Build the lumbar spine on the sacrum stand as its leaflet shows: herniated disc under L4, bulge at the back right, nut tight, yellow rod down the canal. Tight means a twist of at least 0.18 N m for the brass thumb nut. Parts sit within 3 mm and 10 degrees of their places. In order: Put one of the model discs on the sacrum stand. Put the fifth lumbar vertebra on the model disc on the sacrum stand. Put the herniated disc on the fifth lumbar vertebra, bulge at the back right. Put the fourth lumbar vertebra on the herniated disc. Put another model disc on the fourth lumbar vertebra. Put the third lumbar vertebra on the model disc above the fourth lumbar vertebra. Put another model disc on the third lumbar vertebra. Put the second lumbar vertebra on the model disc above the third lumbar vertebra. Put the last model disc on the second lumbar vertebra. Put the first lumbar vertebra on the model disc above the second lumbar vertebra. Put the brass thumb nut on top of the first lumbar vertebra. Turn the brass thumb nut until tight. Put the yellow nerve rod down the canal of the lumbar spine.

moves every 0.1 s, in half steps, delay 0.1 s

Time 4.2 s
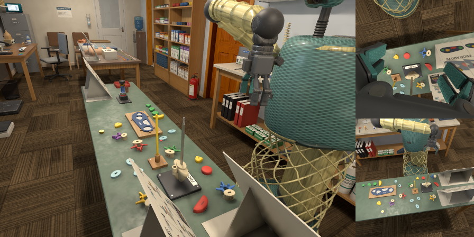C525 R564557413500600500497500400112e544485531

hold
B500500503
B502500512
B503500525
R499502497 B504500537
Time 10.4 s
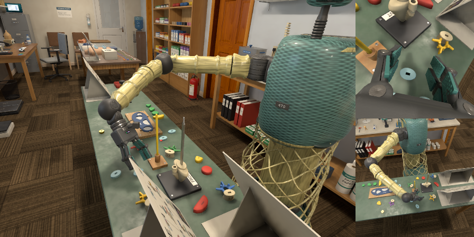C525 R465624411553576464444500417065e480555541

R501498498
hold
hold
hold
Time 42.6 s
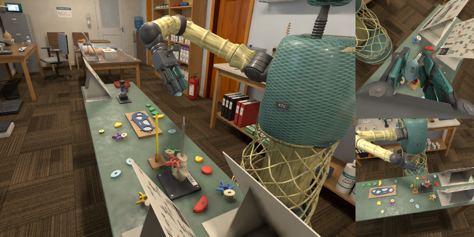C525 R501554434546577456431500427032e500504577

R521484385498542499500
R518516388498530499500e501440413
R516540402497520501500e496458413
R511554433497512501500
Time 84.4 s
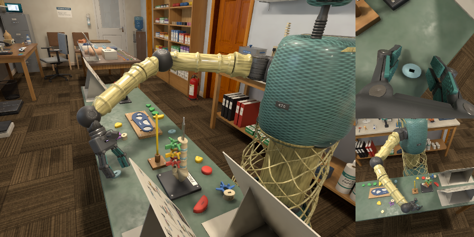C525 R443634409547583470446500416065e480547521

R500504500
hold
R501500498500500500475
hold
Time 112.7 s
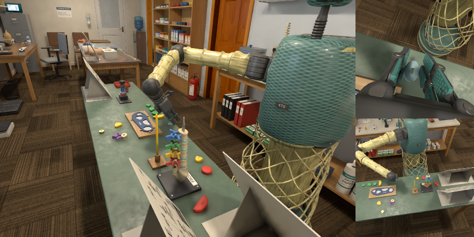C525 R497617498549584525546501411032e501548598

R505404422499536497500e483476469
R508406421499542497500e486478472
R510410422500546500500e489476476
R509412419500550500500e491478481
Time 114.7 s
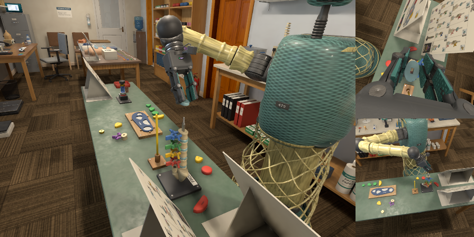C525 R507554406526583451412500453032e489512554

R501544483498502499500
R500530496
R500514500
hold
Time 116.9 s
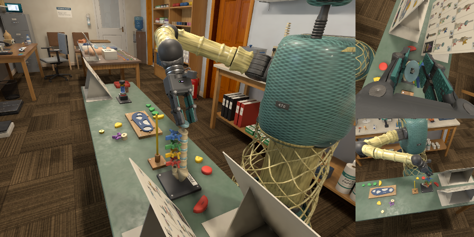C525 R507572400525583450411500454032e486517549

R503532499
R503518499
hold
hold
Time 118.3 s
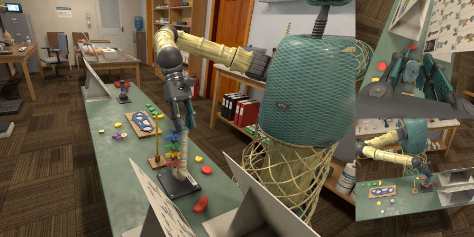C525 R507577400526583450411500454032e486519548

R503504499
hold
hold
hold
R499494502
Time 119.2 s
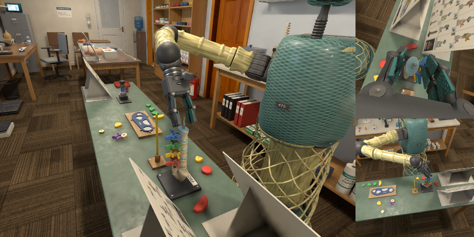C525 R506573402526583450411500454045e486519551

R437460590500484500500
R424484600502474501500
R420504600502466501500
R420518599501460498500
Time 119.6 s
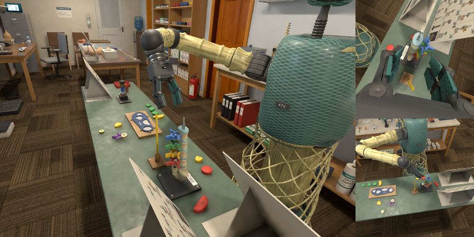C525 R491565424533583455420499441058e490523567

R422532595503456499500
R422544590502454501500
R423554582502452501500
R424562580502450501500
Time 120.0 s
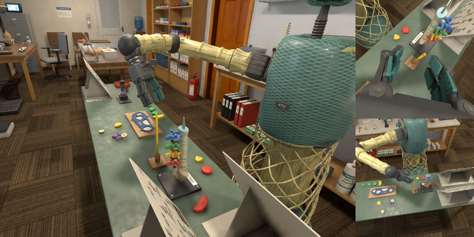C525 R474572444546583467442499418058e491530575

R423570578502450501500
R421574577502452501500
R421578573504454502500e486528472
R420582568504456502500e483530464
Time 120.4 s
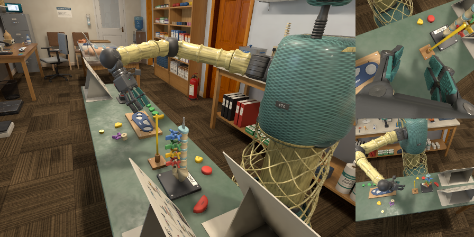C525 R459585459554583483471499404058e490536573

R422588564502462501500
R425590561502468501500
R436592553501476503500
R448590541503482503500
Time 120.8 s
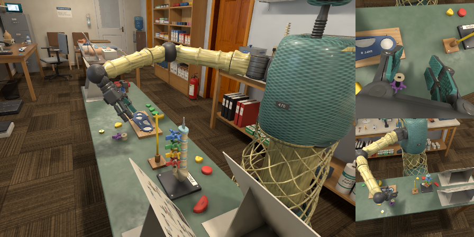C525 R441605475557582500500499400058e487542567

R467582527
R485568515501496503500
R497548507
R499528502
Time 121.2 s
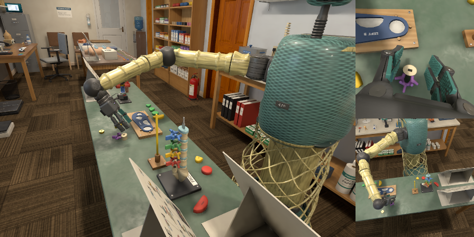C525 R435622481556583503507500400058e485548562

R501512498
hold
hold
R500500500
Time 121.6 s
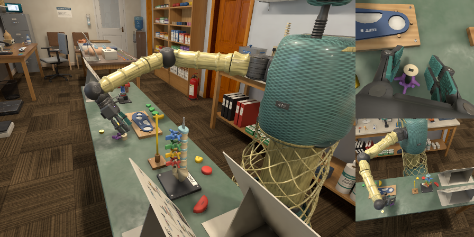C525 R435624480556583504507500400058e485549562

R500512500
R503526499
R503536499
R502538501
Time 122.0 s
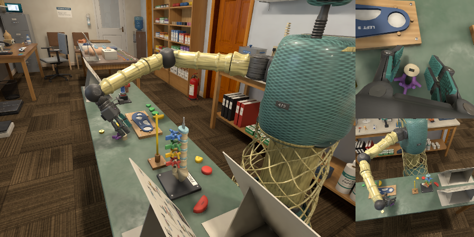C525 R435627481556583504507500400058e485550561

R502528501
R501518498
R502510496
hold
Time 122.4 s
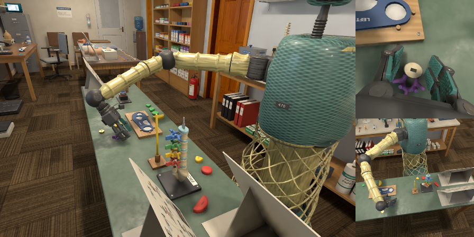C525 R434634481556583504507500400058e484552560

R503500499
R502500501500500500475
hold
hold
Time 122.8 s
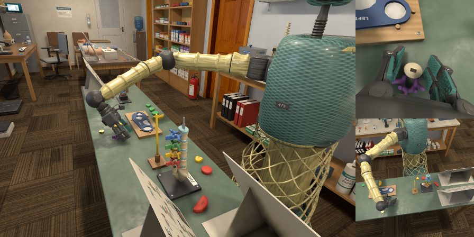C525 R435635481556583504507500400044e484553560

hold
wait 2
R501498498500500500490
hold
hold
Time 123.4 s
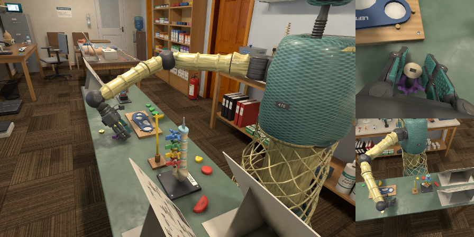C525 R435635480556583504507500400039e484553560

R503496499
hold
R501498498
hold
hold
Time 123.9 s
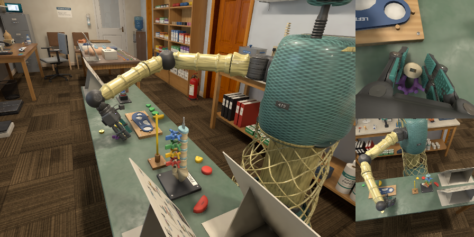C525 R435634480556583504507500400039e484552560

hold
R503472499
R505442498
R516412489
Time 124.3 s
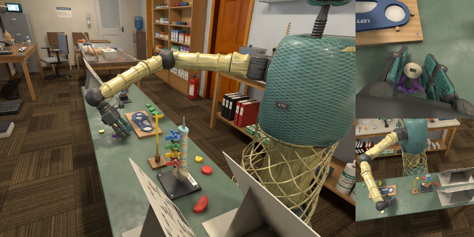C525 R435631480556583503507500400039e484552560

R529396478
R542388459
R554390445e501470498
R562394437501498498500
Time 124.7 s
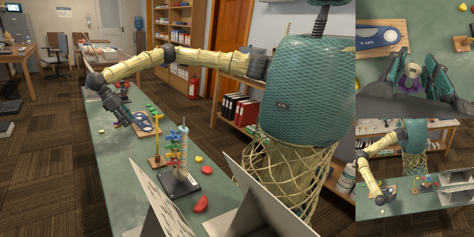C525 R440612476555583503506500400039e485544564

R566398439501494498500
R567396440500490500500
R569396441500488500500
R570396439500486500500
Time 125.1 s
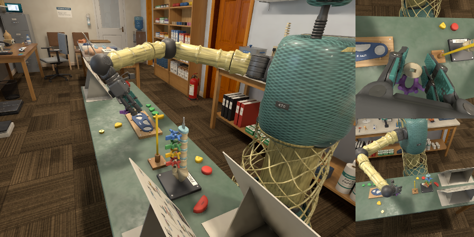C525 R455587461554584507512500401039e486536561

R572400435500482500500
R572406433500482500500
R574408430500480500500
R574412425500480500500
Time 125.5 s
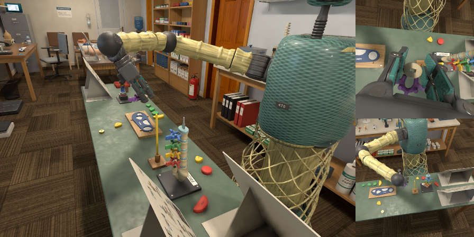C525 R470566447552584513524500403039e485527553

R574420421500482500500
R577434413500482500500e507440418
R582450407500484500500e511440413
R586472402500486500500e510458406
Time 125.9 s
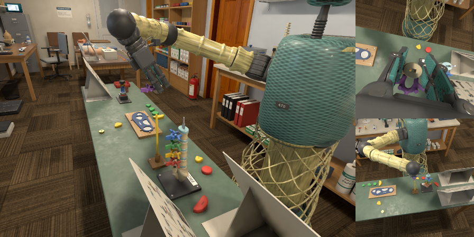C525 R486550430549585521538501407039e485515537

R585496404498488499500
R577518411498492499500
R567534425497496501500
R549546447
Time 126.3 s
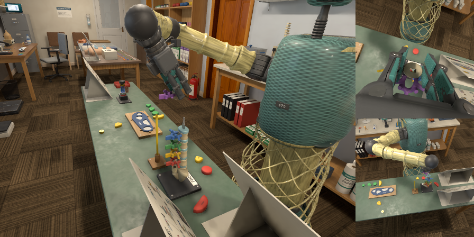C525 R502550412547585525545501411039e487509517

R527550468
R509544489
R501530498
R499514502500500500500
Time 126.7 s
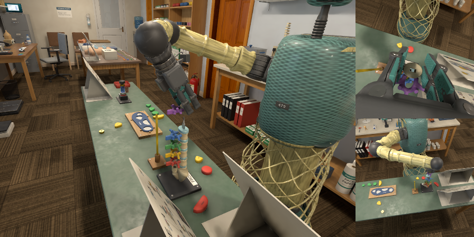C525 R509560404547585524546500411039e487512510

R500504500
hold
hold
hold
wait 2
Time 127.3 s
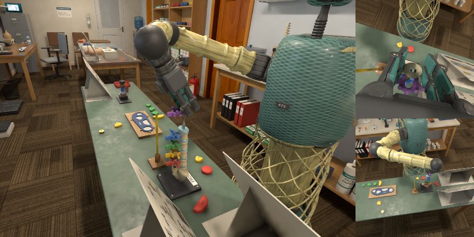C525 R509561404547585524546500411039e486513510

R501500503
hold
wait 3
R499502497
R497504497500502500500
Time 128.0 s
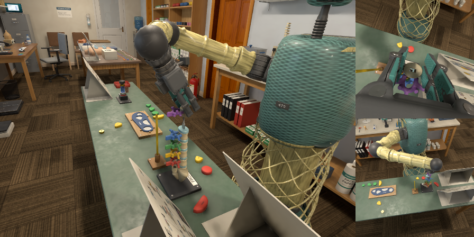C525 R509561404547585524546500411039e486513510

R497508497
R498510499
R500512500
R500512500
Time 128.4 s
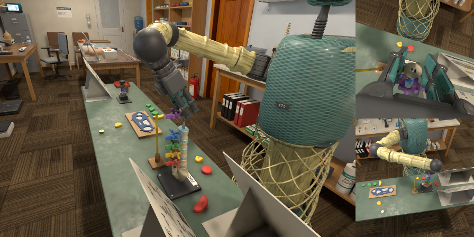C525 R508563404547585524545500411039e486514510

R501512498
hold
hold
hold
R500508500
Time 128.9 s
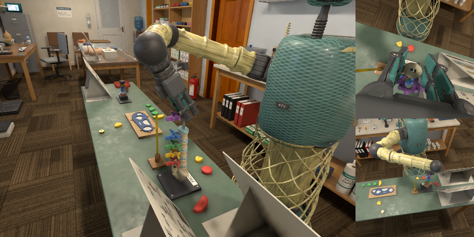C525 R508565403547585524545500411039e486515510

R500516500
R500522500
R500524500
R500526500
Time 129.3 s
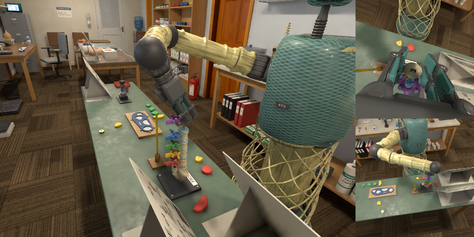C525 R508569404547585524545500411039e485516510

R498524499
R498518499
R498512499
hold
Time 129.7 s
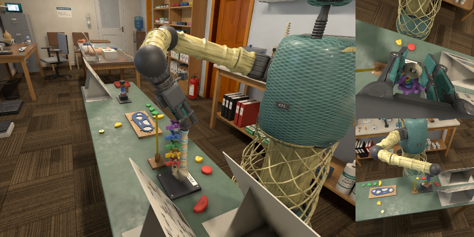C525 R508573404547585524545500411039e485518510

hold
hold
R500500500500500500500
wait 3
R500500500500500500515
R500502500500500500513
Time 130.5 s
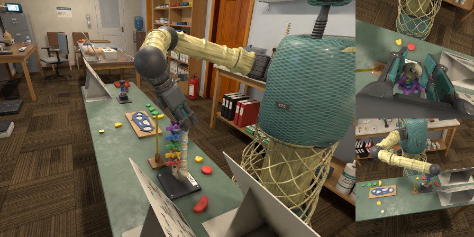C525 R508574404548585524545500411039e485519510

hold
R501500498
R501500498499500502500
hold
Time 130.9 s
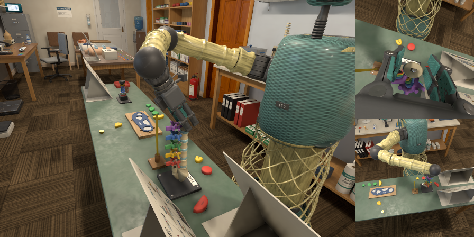C525 R508574404548585524545500411052e485519510

R496492498
R487474494
R474456491502502501500
R453440493503504503500
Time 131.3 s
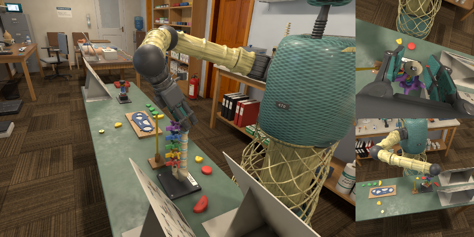C525 R506572403547585524545500411052e485518509

R432434506505510504491
R412444527509522508500
R401460547512532514500
R403474558514540519500
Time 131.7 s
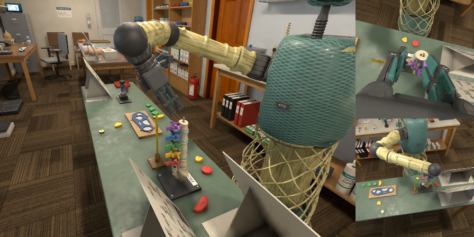C525 R492559405546586523537505407043e486513510

R409486563517548521500
R414496563519554521500
R417506562520558524500
R421512562520560524500
